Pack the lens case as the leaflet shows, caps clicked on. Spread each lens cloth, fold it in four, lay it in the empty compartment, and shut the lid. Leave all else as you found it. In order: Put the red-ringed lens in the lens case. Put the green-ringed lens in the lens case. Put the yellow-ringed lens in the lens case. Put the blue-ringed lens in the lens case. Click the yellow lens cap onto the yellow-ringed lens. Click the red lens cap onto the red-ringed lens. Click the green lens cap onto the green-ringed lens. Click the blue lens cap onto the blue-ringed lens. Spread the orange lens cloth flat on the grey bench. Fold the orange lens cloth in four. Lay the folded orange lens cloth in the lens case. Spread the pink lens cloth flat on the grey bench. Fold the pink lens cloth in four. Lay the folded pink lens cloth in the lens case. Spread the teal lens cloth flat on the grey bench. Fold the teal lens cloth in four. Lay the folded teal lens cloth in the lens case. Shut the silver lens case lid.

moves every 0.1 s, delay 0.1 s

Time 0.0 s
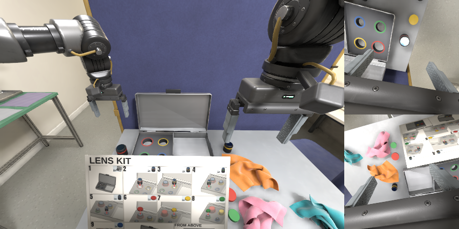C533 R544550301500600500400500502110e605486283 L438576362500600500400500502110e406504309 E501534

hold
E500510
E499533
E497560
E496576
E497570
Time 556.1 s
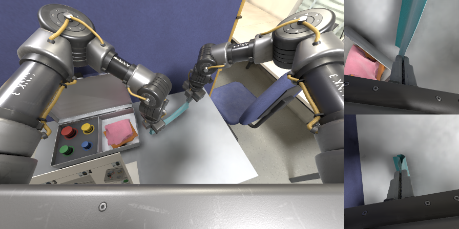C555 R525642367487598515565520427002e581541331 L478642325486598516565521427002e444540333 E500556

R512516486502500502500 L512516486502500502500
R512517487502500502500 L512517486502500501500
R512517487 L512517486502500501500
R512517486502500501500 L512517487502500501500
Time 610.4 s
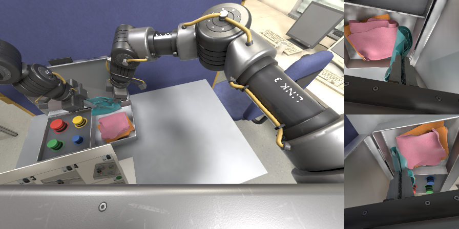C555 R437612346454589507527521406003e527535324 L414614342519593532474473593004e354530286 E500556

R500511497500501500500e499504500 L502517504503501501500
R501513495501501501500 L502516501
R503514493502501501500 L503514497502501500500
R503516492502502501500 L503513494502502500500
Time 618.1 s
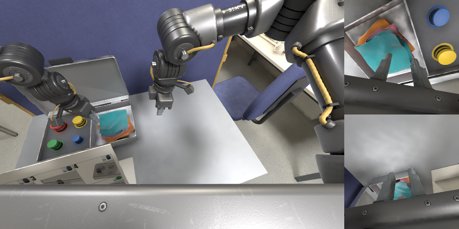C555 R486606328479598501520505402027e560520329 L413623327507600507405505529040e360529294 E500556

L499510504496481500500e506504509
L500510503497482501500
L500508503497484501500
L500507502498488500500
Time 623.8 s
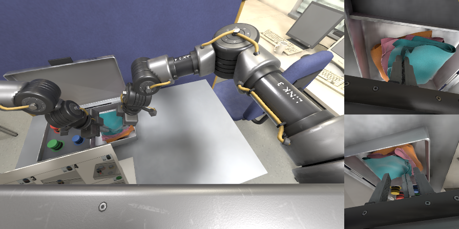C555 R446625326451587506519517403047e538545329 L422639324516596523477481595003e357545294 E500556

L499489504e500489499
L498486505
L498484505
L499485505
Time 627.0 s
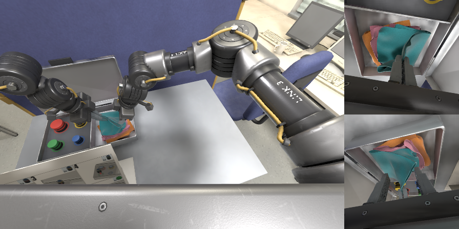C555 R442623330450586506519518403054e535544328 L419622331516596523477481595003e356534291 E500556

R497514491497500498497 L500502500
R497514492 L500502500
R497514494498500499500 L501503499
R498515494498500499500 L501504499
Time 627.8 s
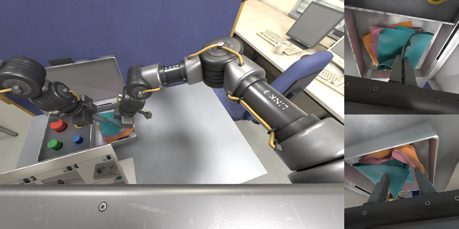C555 R440634326452588500520511403051e532552327 L420625330516596523477481595003e357536292 E500556

hold
R501502499500500500496
hold
hold
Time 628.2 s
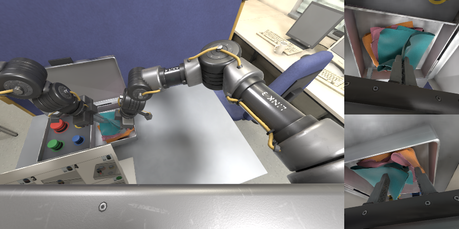C555 R440635326452588500520510403050e532553327 L420626330516596523477481595003e357536292 E500556

hold
R500499500
hold
hold
R500500500
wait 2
R499500500501500500500
R498500499503500500500
R497501498506500501500e496496499
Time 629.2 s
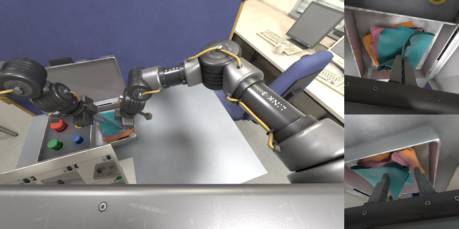C555 R440635326452588500520511403050e532553327 L420626330516596523477481595003e357536292 E500556

R496501497507500501500 Le500498500
R495501497508500501500
R495500498508500501503
R496503497506500501500
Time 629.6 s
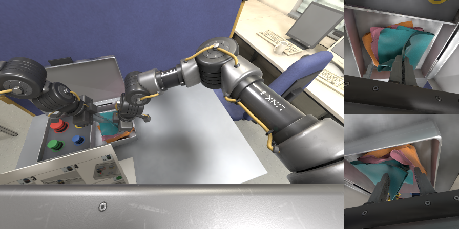C555 R438636325451587510520522404050e529552326 L420626330516596523477481595003e357536292 E500556

R497501499504500501493
R498501501502501500500
R499501503501500500487
R500501504
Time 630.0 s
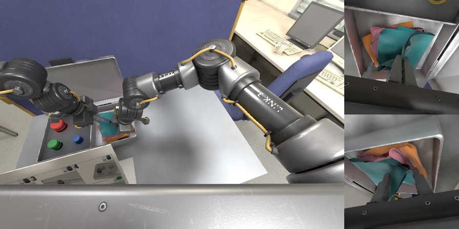C555 R437636325451586513519526405037e528552325 L420626330516596523477481595003e357536292 E500556

R500501504500500500494
R500501503
R500501503500500500490
R500501504500500500490
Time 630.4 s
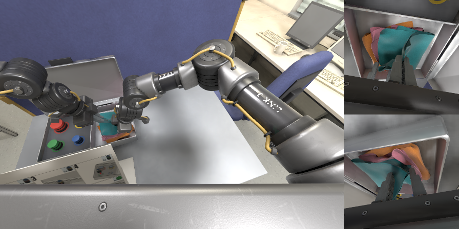C555 R437637327451586513519526405021e528552325 L420626330516596523477481595003e357536292 E500556

R500501504500500500497
R500501504
R499501504500500500490
R499501504
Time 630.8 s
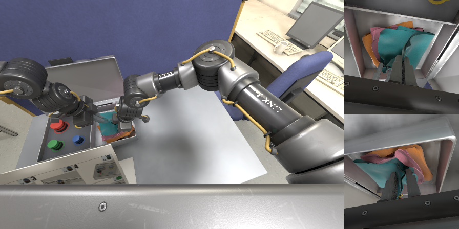C555 R437637328451586513519525405010e528553325 L420626330516596523477481595003e357536292 E500556

R499501503500500500497
R500500503
R500500503500500500495 L501500500
R500499503
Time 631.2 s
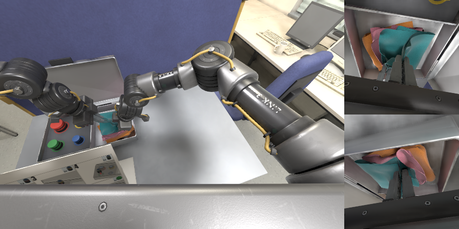C555 R436637330451586513519525405003e528553325 L420626330516596523477481595003e357536292 E500556

R499499503
hold
R500498501
R501496501
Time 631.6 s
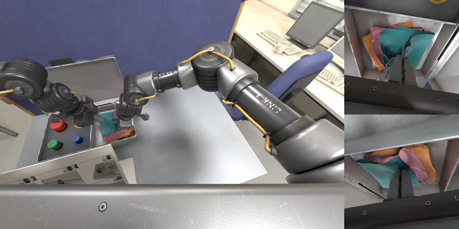C555 R436637330451586513519525405003e527553325 L420626330516596523477481595003e357536292 E500556

R503493503
R504489504
R504486505
R503484506
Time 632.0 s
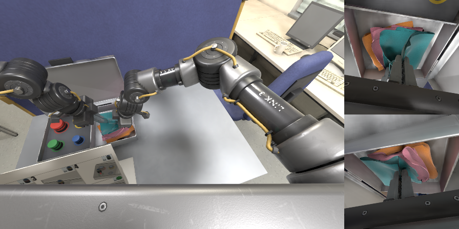C555 R437633332451586513519526405003e529550326 L420626330516596523477481595003e357536292 E500556

R503485505
R503487505
R503490504 L500500500
R502494503
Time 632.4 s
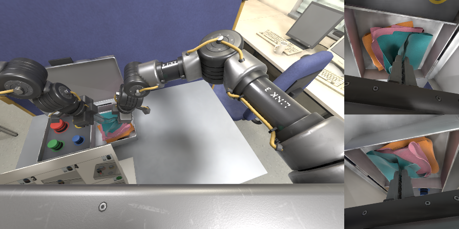C555 R438628334451586513519525405003e531547327 L420626330516596523477481595003e357536292 E500556

R501497501
hold
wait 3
R500501497500500500514 L500499500
R501501495500500500523 L500498500
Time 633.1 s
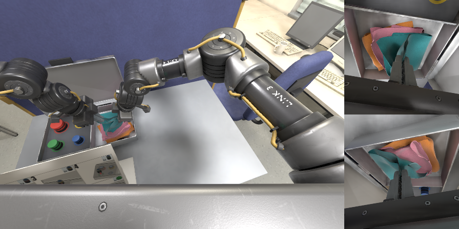C555 R439628334451586513519525405003e531547327 L420626330516596523477481595003e357536292 E500556

R501502493 L500495501
R502502492500500500522 L500493502
R501502490 L500491502
R501501489500500500511 L499490502
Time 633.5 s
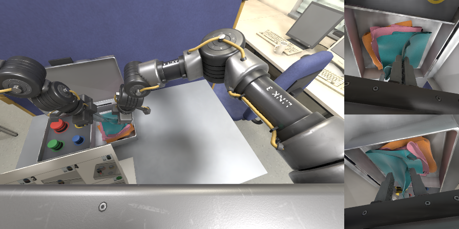C555 R439628331451586513519525405039e531547327 L420624331516596523477481595003e357535292 E500556

R500500489 L499491501
R500499490 L500494501
L500497501
hold
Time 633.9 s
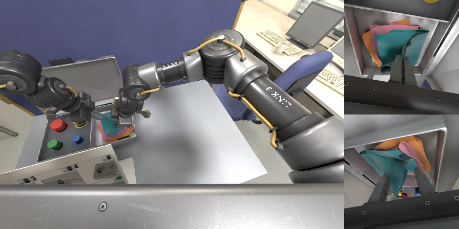C555 R439628327451586513519525405050e531547327 L420621331516596523477481595003e357533291 E500556

L500499500
hold
hold
hold
R500502500500500500503
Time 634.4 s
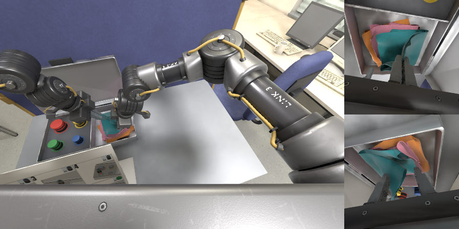C555 R439628327451586513519525405050e530547327 L420621331516596523477481595003e357533291 E500556

R499505500500500500496e497500499
R497508499
R497509499500500500492
R497508499
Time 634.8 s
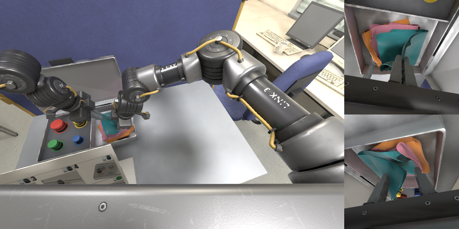C555 R438631327451586513519525405045e530548326 L420621331516596523477481595003e357533291 E500556

R498506500500500500494
R498503501
R499502502501500500494
R499501503
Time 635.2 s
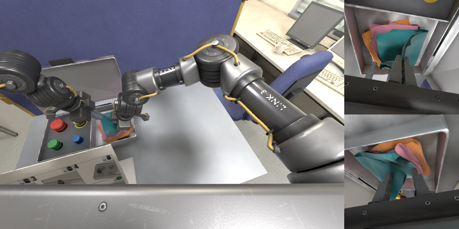C555 R437633327451586513519526405033e528550326 L420621331516596523477481595003e357533291 E500556

R500501504500500500494
R500501504
R500501504500500500490
R500500503500500500490
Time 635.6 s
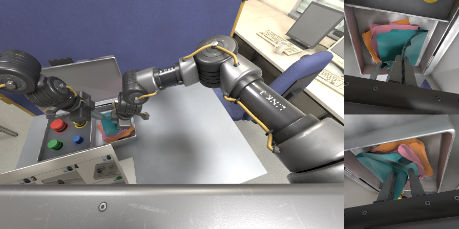C555 R437633329451586513519526405020e528550326 L420621331516596523477481595003e357533291 E500556

R499500503500500500497
R499500503
R499501503500500500491
R500501504
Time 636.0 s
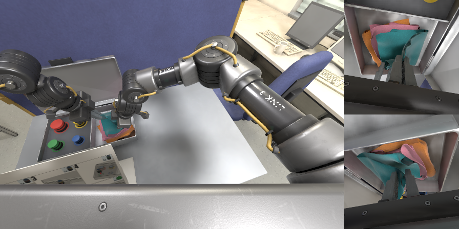C555 R437633330451586513519526405008e528550326 L420621331516596523477481595003e357533291 E500556

R500501504500500500495
R500500504
R500499503
R500498502
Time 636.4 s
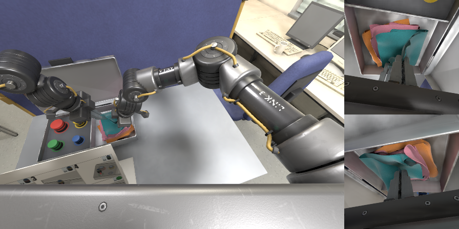C555 R437634332451586513520526405002e528551326 L420621331516596523477481595003e357533291 E500556

R500498501
R501496501
R502493502
R503489504
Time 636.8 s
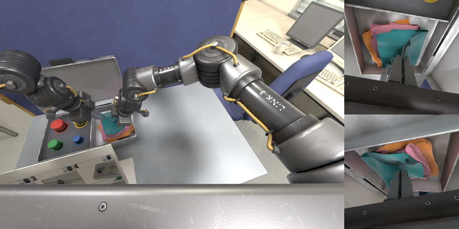C555 R437632332451586513519526405002e529550326 L420621331516596523477481595003e357533291 E500556

R504486505
R505484505
R505483505
R504485505
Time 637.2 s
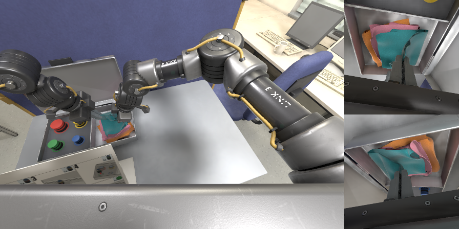C555 R438626334451586513519526405002e531546327 L420621331516596523477481595003e357533291 E500556

R503489504
R501494502
hold
R500499500
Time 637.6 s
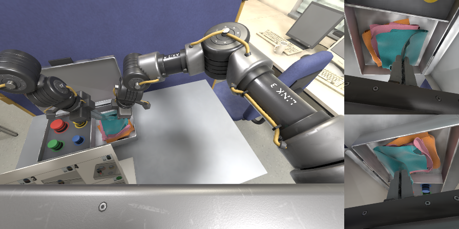C555 R439623335451586513519526405002e532544327 L420621331516596523477481595003e357533291 E500556

hold
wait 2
R500496502 L499497502
R499491506e500490499 L497493504
R498484510499500500500 L495488507501500499500
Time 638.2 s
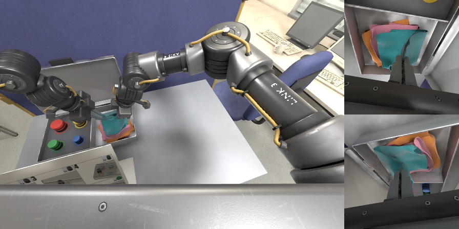C555 R439622336451586513519526405002e532542327 L419620332516596523477481595003e357533291 E500556

R497480512 L494485508501500498500
R497477512499500500500 L494482508501500498500
R498477510499500500500 L494481506500500498500
R499476506498500500500 L496479502499500499500
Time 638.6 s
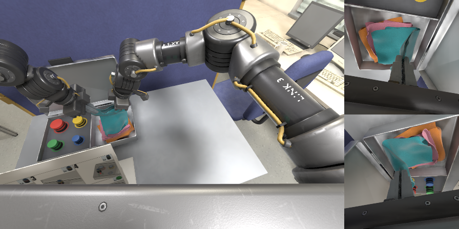C555 R438613341451587512520524405002e531537326 L417613335518595524477480595003e355531287 E500556

R500474502497500499500 L498478498498500499500
R501474497497500499500 L499476495e500485493
R502473494497500499500 L500476494498500500500
R503474492497500499500 L501476491498500500500
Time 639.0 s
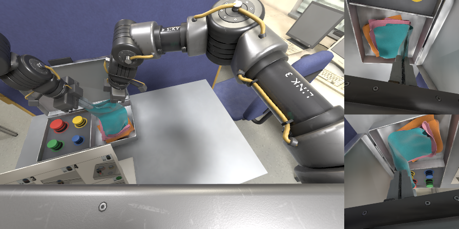C555 R438604340452587509520521404002e531531325 L416604334519596522477483596003e354526284 E500556

R504475490497500499500 L503477489497500500500
R505477487497500500500 L504478487497500499500
R505476486496500500500 L504478486
R505477485496500499500e506482497 L504478484497500500500
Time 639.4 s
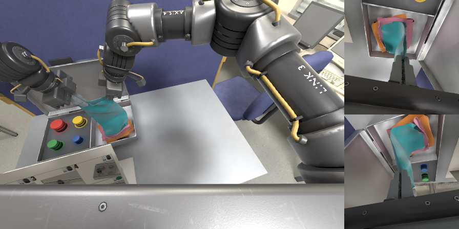C555 R439595337453588506520517403002e533526325 L417597330520596519476486596003e354523282 E500556

R505478484496500499500 L505478484497500500500
R506478484497500499500 L505478485497500500500
R506477484497500499500 L504479485
R506477485497500499500 L504478485498500500500
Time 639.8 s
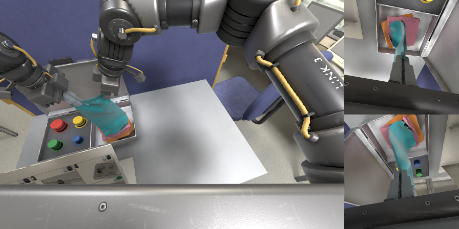C555 R441587331453588502520513403002e535520324 L419588324521596517476489596003e354519279 E500556

R505477485497500499500 L504478484498500500500e501487490
R505477485497500500500 L505478484497500499500e502483488
R505478486497500499500 L505479485e503481487
R504482489 L504483488
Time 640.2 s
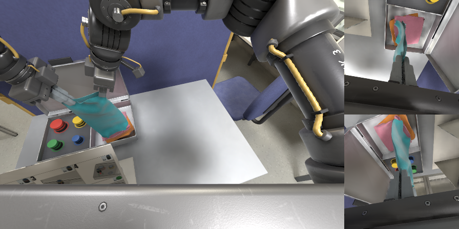C555 R443578325454589499520509402002e536514322 L421579318522597514476491597003e354514275 E500556

R503488493 L503489492
R502494496499500500500 L501495496499501500500
R501498499
L500500500499500500500
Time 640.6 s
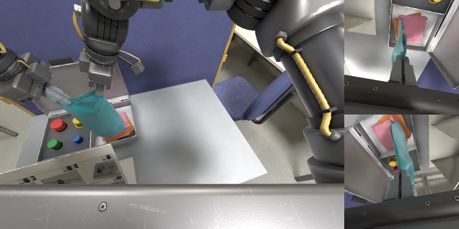C555 R444574322455589497520507402002e537511321 L422575315522597513477492597003e354510272 E500556

hold
hold
hold
hold
